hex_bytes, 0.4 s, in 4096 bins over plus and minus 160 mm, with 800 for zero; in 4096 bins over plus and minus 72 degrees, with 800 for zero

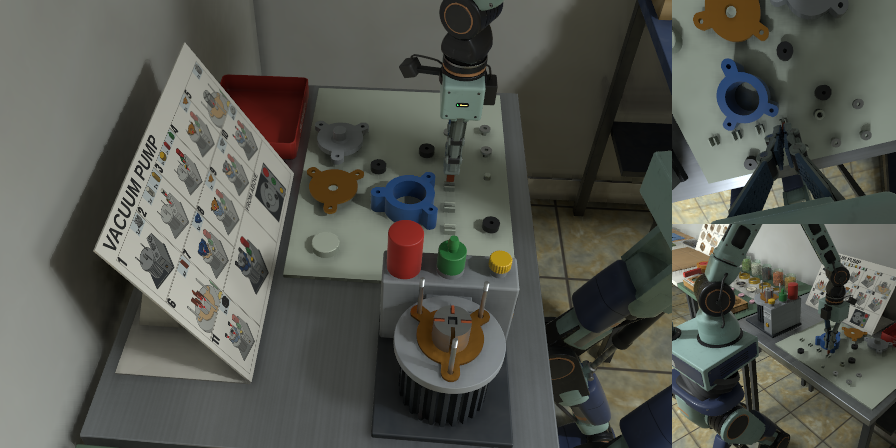R 173 804 894, 0 100 0, 10 0 100, 3. Base. Camera 873, -2 73 69, 100 2 0

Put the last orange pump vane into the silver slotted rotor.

8107BF4FE7FE809746FFF800800800
